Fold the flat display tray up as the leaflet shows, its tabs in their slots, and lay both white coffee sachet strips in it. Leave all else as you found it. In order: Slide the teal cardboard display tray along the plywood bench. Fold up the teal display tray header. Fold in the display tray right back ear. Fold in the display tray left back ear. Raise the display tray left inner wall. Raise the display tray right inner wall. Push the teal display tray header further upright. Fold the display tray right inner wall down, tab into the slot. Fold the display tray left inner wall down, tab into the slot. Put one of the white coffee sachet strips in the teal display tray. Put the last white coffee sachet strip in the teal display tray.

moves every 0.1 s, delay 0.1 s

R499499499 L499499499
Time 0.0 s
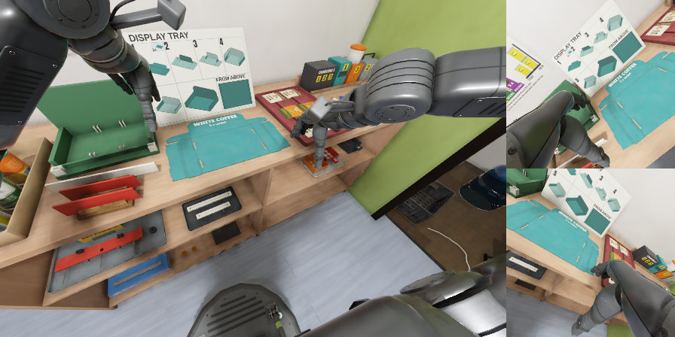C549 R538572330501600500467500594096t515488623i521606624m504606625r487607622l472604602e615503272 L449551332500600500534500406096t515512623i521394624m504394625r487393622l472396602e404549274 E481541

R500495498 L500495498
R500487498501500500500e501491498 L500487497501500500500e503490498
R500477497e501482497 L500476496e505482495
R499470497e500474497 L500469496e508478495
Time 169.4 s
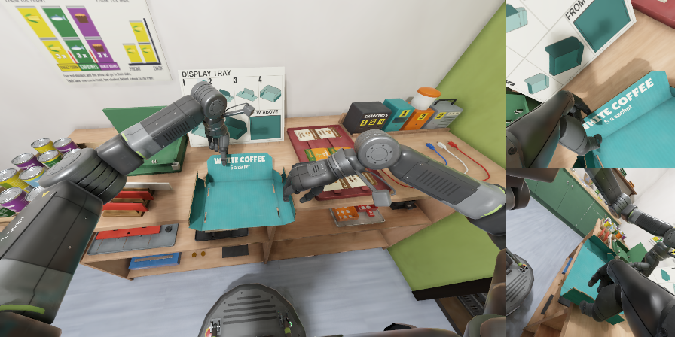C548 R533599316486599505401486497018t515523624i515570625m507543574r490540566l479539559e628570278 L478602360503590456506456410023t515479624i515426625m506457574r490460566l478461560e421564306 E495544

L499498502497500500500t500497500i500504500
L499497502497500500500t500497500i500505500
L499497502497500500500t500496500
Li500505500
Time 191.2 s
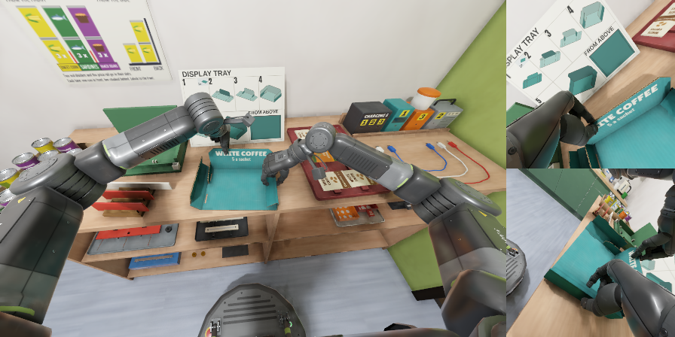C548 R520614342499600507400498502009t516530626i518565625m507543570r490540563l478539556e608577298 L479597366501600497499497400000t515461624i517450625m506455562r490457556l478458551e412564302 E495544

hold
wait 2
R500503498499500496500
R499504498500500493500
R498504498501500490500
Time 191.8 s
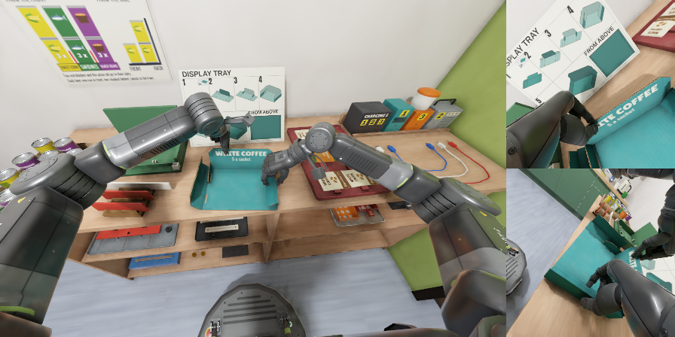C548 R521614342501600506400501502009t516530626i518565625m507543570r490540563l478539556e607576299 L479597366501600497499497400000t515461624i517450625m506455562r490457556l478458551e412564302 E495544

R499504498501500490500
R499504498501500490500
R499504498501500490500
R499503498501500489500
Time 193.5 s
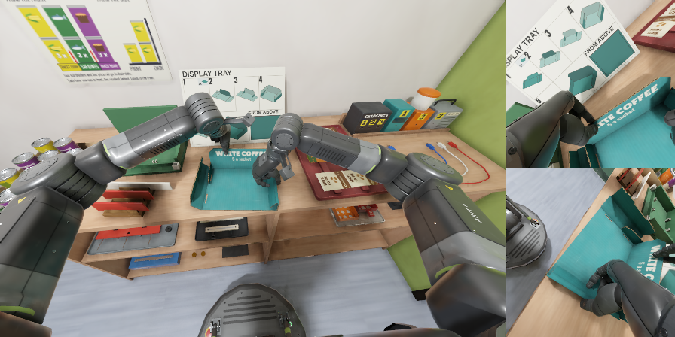C548 R520614342541591511409540506011t515527626i518564624m507543570r490540563l478539556e594569310 L480597366501600497498497400000t515461624i517450625m506455562r490457556l478458551e413564302 E495544

Rm500500502r500500501l501500502
R504503499m500501500l501500501
Rt502517496i499496499r500500499l500500499
Rt503517495i500494498m500500498r500500498l500500498
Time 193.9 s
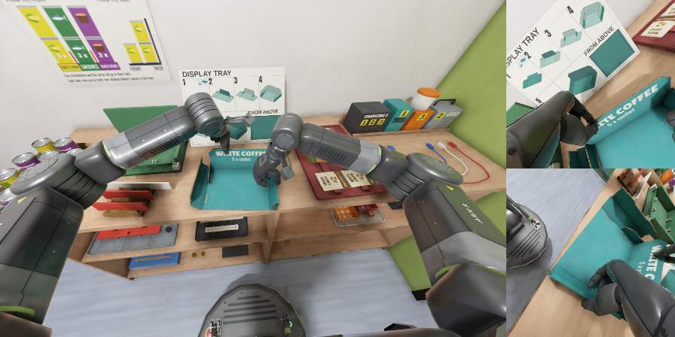C548 R520614341541591510409540506010t513530626i516566625m507544571r490540564l479539558e594569310 L480597366501600497499497400000t515461624i517450625m506455562r490457556l478458551e413564302 E495544

R502502500
Rt503518494i501491498m500500498r500501498
Rt503518495i501489498l500501499
Rt503519494i501488497m500500498l500501499
Rt503520494i501487497r500500499
Rt503522493i501486496l500500499
Rt503523492i502485496m500500499r499500499
hold
Rt504525491i502483495m500500499r500501499l500500499
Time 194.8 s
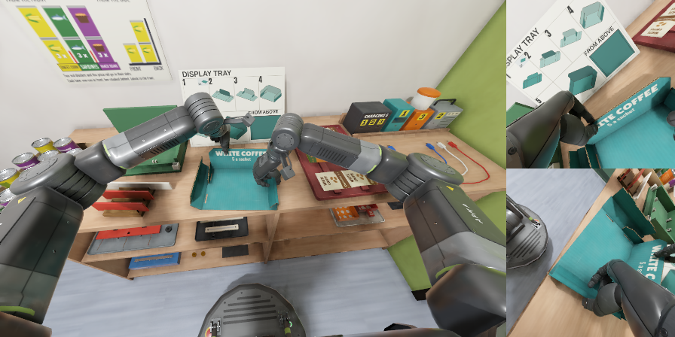C548 R521614341541591510409540505009t513531625i516566624m507544567r490542560l478540554e594569310 L479597366501600497499497400000t515461624i517450625m506455562r490457556l478458551e413564302 E495544

Rt504526491i502482495m500500499r500501499
Rt504527490i503481494r500501498l501500499
Rt504528490i503480494m500501499
R502502501500500499500t504529489i503478493m500501498l500501499
R503502500500500502500e505498498
R504502500500499504500t504531488i503477492r500500499l500501499
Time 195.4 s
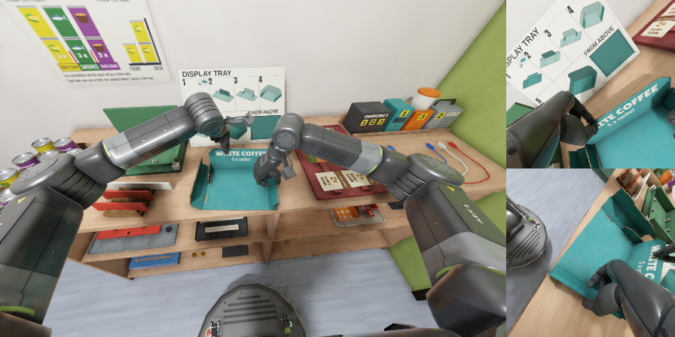C548 R521614341538592510408538505009t514532625i516566624m507545565r490542558l478541553e595570309 L479597366501600497499497400000t515461624i517450625m506455562r490457556l478458551e413564302 E495544

R504502501500499506500t504532487i503476491
R504503500499499507500i503474490m500500499r500500499
R503503500499499507500t504531487i504473490l500500499
R503504501499500507500t505532486i505473489r500501499
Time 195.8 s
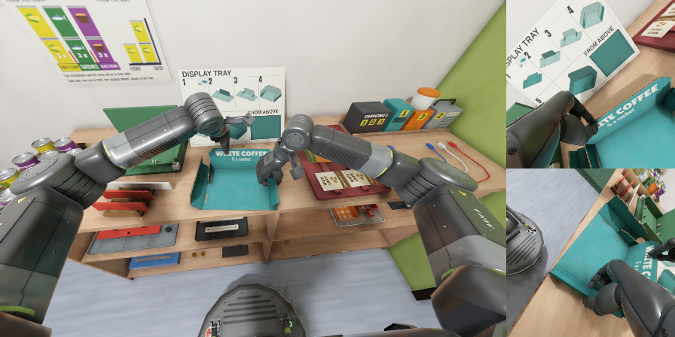C548 R521614342528595510404528504005t514534625i516564624m507545564r490542558l478541552e600571306 L479597366501600497499497400000t515461624i517450625m506455562r490457556l478458551e413564302 E495544

R503504500499499507500
R504506498498499507500t502534485i499473488m500500499r500501499
R504506498498498508500
R504506500499499508500
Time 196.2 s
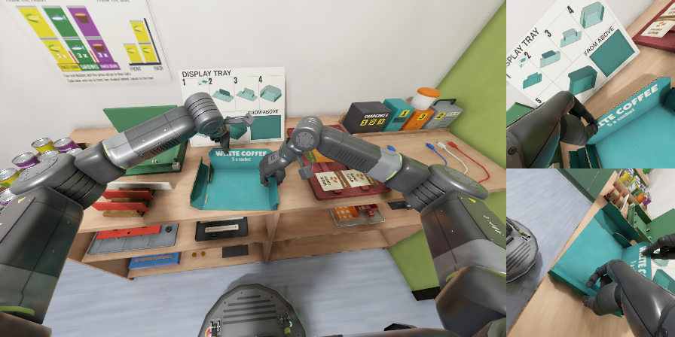C548 R522614341518598509402517503003t513536624i515563624m507545563r490543557l478541552e604573303 L479597366501600497499497400000t515461624i517450625m506455562r490457556l478458551e412564302 E495544

R503507502499499508500
R503507502499499508500t506530486r500500499l500500499
R503507502498499508500
R504507502498500508500
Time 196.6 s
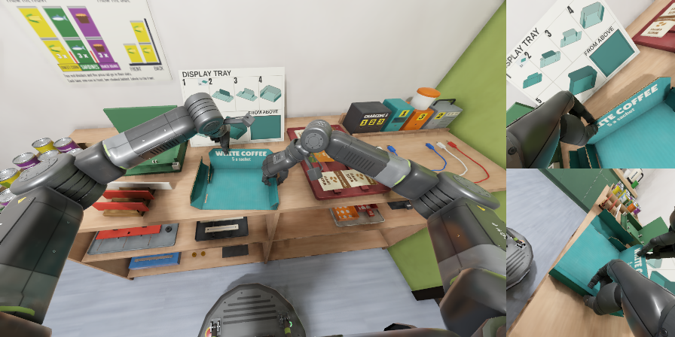C548 R522614342506599508400506501002t513537624i515564624m507545563r490543556l478541551e608575300 L479597366501600497499497400000t515461624i517450625m506455562r490457556l478458551e412564302 E495544

R504508502498500508500
R503508502499500507500
Rt505527488
Rt505529486i505473488
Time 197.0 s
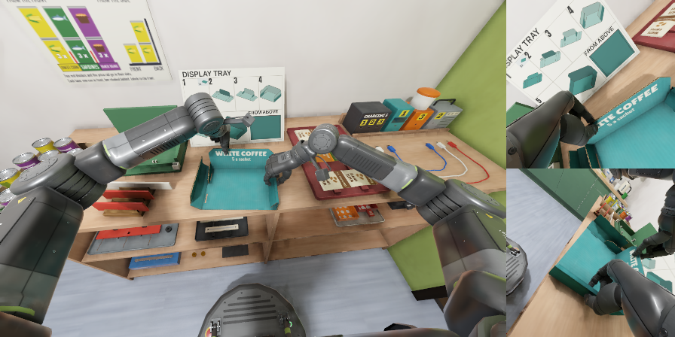C547 R523614342497600507400497501001t513539623i515565625m507545563r490543556l478541551e610577297 L479597366501600497499497400000t515461624i517449625m506455562r490457556l478458551e412564303 E495544

L500508499
hold
hold
R500506500
R500505499
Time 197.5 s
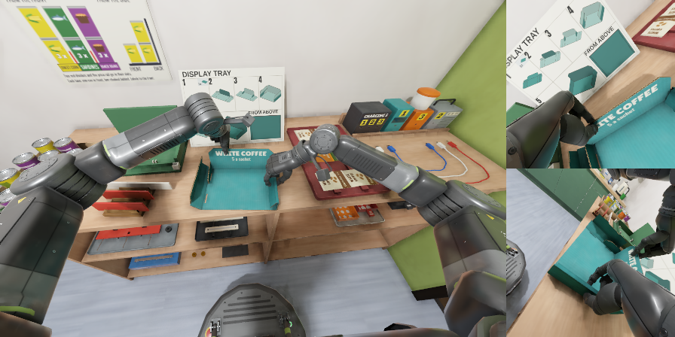C548 R523614342497600507400497502000t515540623i519566625m507545563r490543556l478541551e610576297 L479597366501600497499497400000t515461624i517450625m506455562r490457556l478458551e412564302 E495544

R499503499t504527487i501471487
hold
R499502500
hold
L500508498
hold
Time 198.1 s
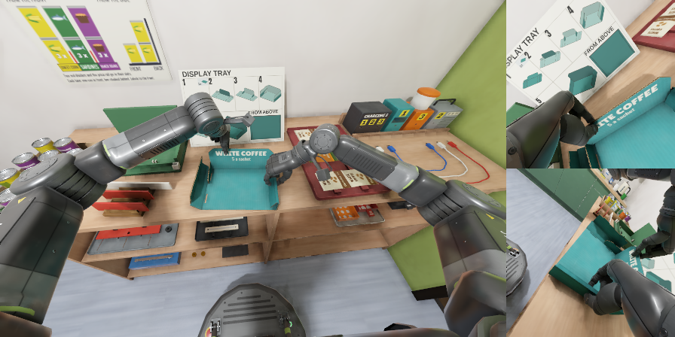C548 R523614342497600506400497501000t514540623i515566625m507545563r490543556l478541551e610576297 L479597366501600497499497400000t515461624i517450625m506455562r490457556l478458551e412564302 E495544

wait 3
R500502501500500503500
R501502501500500507500
R502503501500500510500
R502502501500500510500
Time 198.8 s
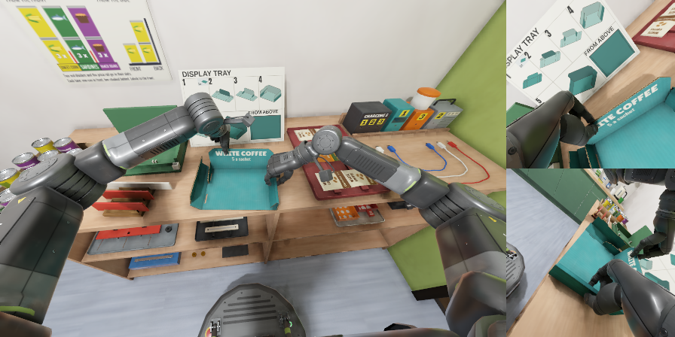C548 R523614342488599506401488501000t514540623i515566625m507545563r490543556l478541551e612578294 L479597366501600497499497400000t515461624i517450625m506455562r490457556l478458551e412564302 E495544

R502503501500499509500
R501502501500499510500
R501503501500500510500
R501502501500500510500
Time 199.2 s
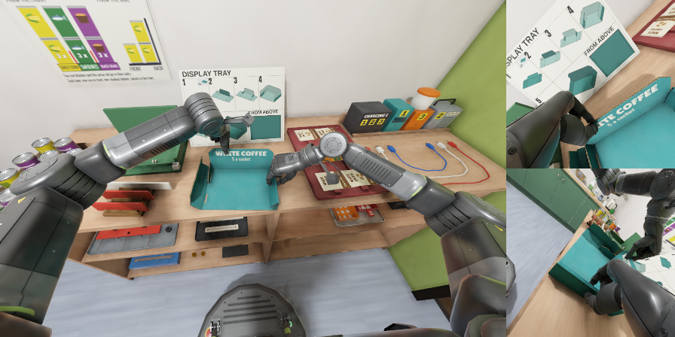C548 R523614342478597506403478500000t514541622i515566625m507545563r490543556l478541551e614581290 L479597366501600497499497400000t515461624i517450625m506455562r490457556l478458551e412564302 E495544

R501502501500500510500
R500502501500499510500t505524489
R500502501500499510500
R500502501500500509500
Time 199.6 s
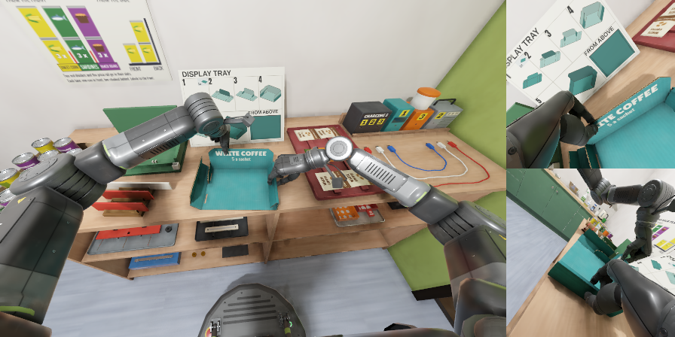C548 R524614342464593506407464499000t514542622i515566625m507545563r490543556l478541551e616584287 L479597366500600497499497400000t515461624i517450625m506455562r490457556l478458551e412564302 E495544

R500501500500500507500
R499501500
hold
hold
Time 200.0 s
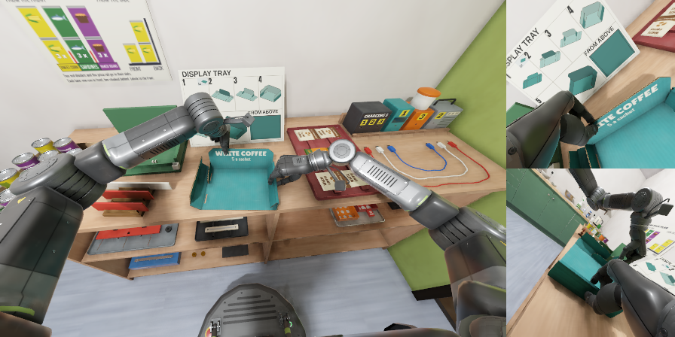C548 R524614342460592506408460499000t515543622i518567625m507545563r490543556l478541551e616585285 L479597366500600497499497400000t515461624i517450625m506455562r490457556l478458551e412564302 E495544

Ri505470487
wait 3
Rt503522490i503469486
R498501499
L500507498
R497501500500500498500t502511496i502483495e500496503
R496501500500501494500t501500500i501500500
R495501500500501491500t501499500i501501500
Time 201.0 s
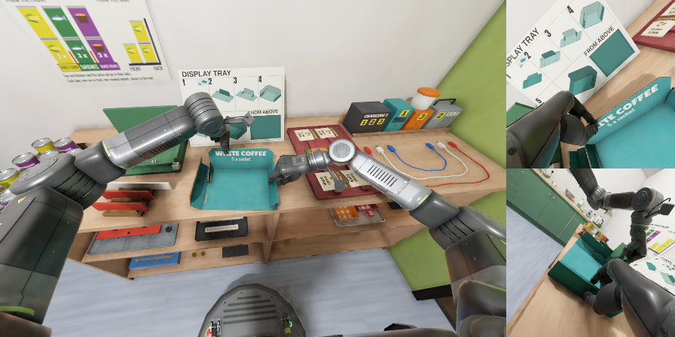C548 R524614342464593506407464500000t514542622i516567625m507545563r490543556l478541551e616583286 L479597366500600497499497400000t515461624i517450625m506455562r490457556l478458551e412564302 E495544

R494502500500500490500
R494503500500500489500i501498500
R495503500500500489500
R495503499500501489500
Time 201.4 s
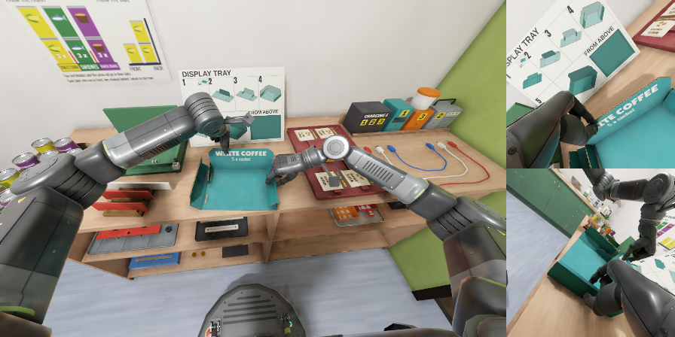C548 R523615342478597506402478500004t515538623i517570626m507545563r490543556l478541551e614580291 L479597366500600497499497400000t515461624i517450625m506455562r490457556l478458551e412564302 E495544

R494503499500501489500t501504499i501496499
R494503499500501489500
R494503499499500489500t501506498i501496499
R494503499499500489500t500499501i498499500m499499511r500497510l501498508
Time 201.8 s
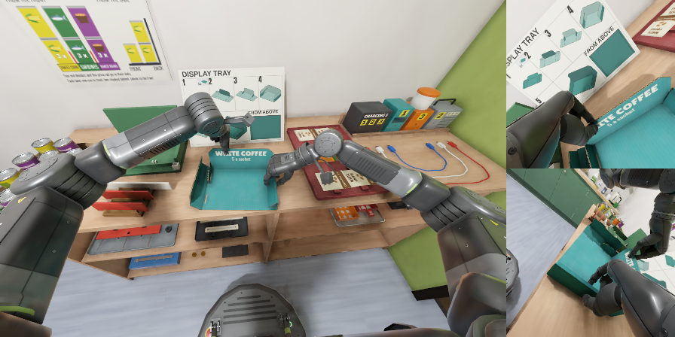C548 R522615342491599507400491501006t515536623i517569625m507545563r490543556l478541551e611578295 L479597366500600497499497400000t515461624i517450625m506455562r490457556l478458551e412564302 E495544

R494504499499500488500t501503499i499496499m499499510r500497509
R494504499500500489500t501508497i499492498m500500505r500499505l501499504
R495503500500501489500t502512496i501490498m500500497r500501497l501501498
R495502500500501489500i500493499m500500497r500500497
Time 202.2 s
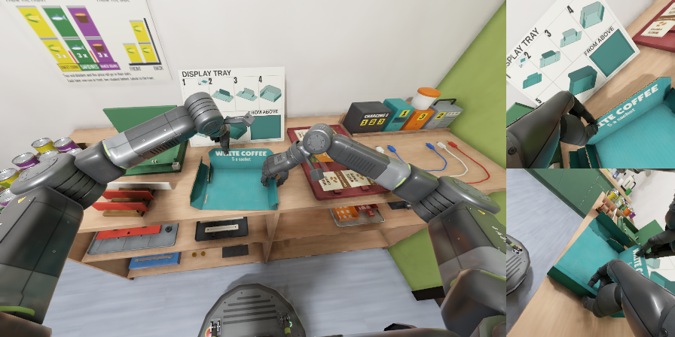C548 R521616342505600506400505502007t515533624i516566624m506544570r490541562l479540556e607576300 L479597366500600497499497400000t515461624i517450625m506455562r490457556l478458551e412564302 E495544

R494502499500501489500t502514496m500500497r500500497l501501498
R495502499500500491500t501513496m500500497r500500497l500500498
Rt501513496i501497499m500500497l500500498
Rt501511497i501499500m500500497r500501497l500500498
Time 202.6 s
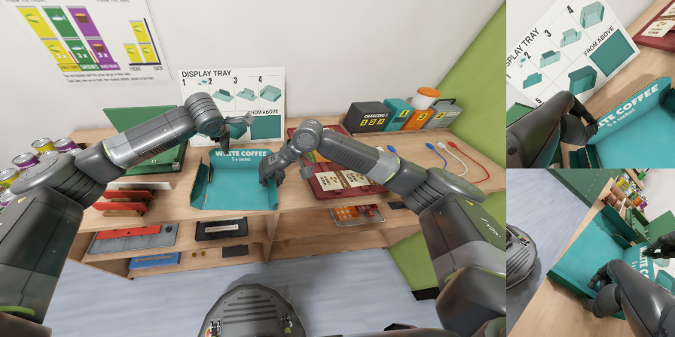C548 R520616342517598506401516502008t515530625i516564624m506544566r490541558l479540553e602574304 L479597366500600497499497400000t515461624i517450625m506455562r490457556l478458551e412564302 E495544

R499502499500500499500t500510497i500501500m500500497l500501498
Rt501512497i500499500m500501498
Rt501519494i500496499r499501499
R499501499500500501500t503529489i502486496r499501500
R500501499500500503500t504536483i503478492
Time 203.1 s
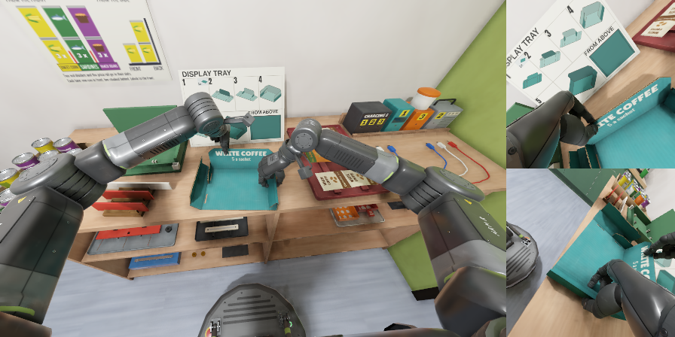C548 R520616342517598506401517502009t514531624i516565624m506544564r490542557l478541551e603574304 L479597366500600497499497400000t515461624i517450625m506455562r490457556l478458551e412564302 E495544

R500501499500500504500t504536483i503477492r500501500
R500501499500499504500m500501499r500501499
R500501499500499504500t504532485 L500507497
R500501500499499504500t504532486
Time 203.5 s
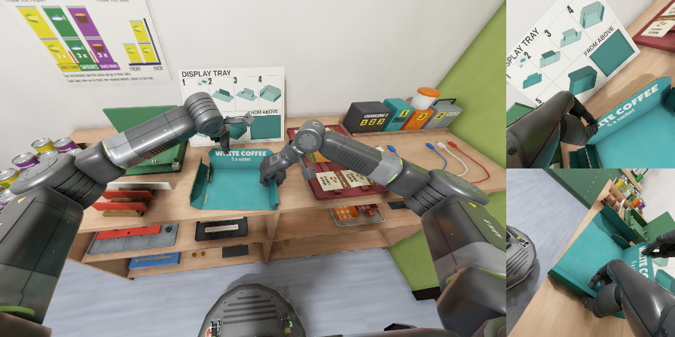C548 R521616342512599506401512502006t514534624i515564624m506545563r490543557l478541551e605575302 L479597366500600497499497400000t515461624i517450625m506455562r490457556l478458551e412564302 E495544

R500501500499500504500t504532485i504478492
R500501500500500504500t504533485
R500501500500500504500
R501501500500499504500
